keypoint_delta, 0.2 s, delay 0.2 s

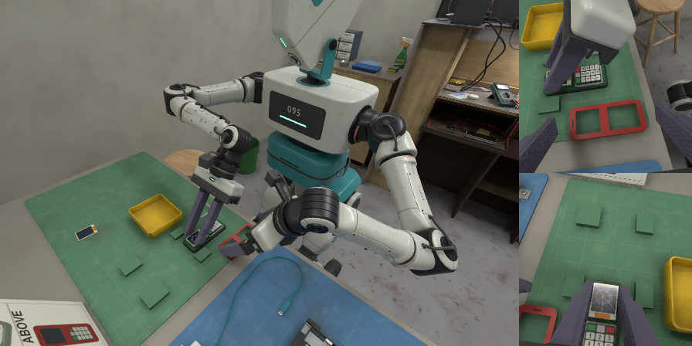R -143 507 404, -38 80 -46, -77 0 64, 33. L -17 491 398, -49 77 42, 65 0 76, 128. Base. Camera 538, 2 61 80, 100 -4 0

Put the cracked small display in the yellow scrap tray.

R500486500492501506508501494 L500500500 B500500500
